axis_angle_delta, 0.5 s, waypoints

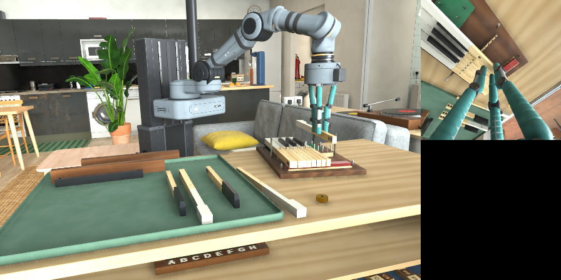R 698 6 120, 0 -1 -100, 66 75 -1, 20. Base. Camera 1149 -894 303, -71 68 -21, 70 72 -4

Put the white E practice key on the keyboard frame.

position: 0.0 0.0 -2.8; rotation: 0.77 -0.46 -0.44 0.3; gripper: 1.1
base: 0.0 0.0 0.0
